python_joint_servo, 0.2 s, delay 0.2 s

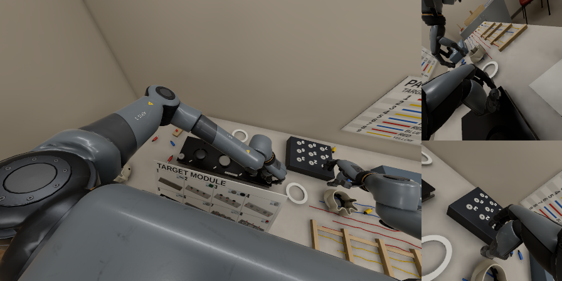R joints 37 104 -90 118 -3 -17 102, 451 -399 106, 0 1 -100, 100 2 0, 52, tips 17 12 124, 27 81 124, 6 81 125, -13 40 67. L joints 70 22 -99 99 62 -29 7, 384 -173 59, 0 0 -100, 7 100 0, 14, tips 17 -24 123, 25 -66 124, 6 -44 72, -13 -40 64. Torso joints 745. Base. Head 17 57. Camera 117 21 686, 52 16 -84, 29 -96 0
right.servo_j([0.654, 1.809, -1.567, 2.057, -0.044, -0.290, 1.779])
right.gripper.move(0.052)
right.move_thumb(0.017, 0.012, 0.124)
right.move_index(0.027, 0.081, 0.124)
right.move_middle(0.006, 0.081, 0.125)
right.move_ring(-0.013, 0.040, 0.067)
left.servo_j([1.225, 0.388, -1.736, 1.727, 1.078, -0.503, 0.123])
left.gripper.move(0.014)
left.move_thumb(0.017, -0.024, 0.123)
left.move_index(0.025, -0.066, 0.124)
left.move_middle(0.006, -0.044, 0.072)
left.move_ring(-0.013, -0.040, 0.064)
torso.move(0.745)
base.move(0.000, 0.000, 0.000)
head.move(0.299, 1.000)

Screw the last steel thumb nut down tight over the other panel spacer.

right.servo_j([0.657, 1.808, -1.569, 2.058, -0.038, -0.293, 1.773])
right.move_thumb(0.017, 0.013, 0.124)
right.move_ring(-0.013, 0.040, 0.068)
left.servo_j([1.318, 0.315, -1.703, 1.596, 1.687, -0.565, -0.612])
left.gripper.move(0.000)
left.move_thumb(0.018, -0.036, 0.121)
left.move_index(0.024, -0.055, 0.122)
left.move_middle(0.006, -0.044, 0.067)
left.move_ring(-0.013, -0.040, 0.059)
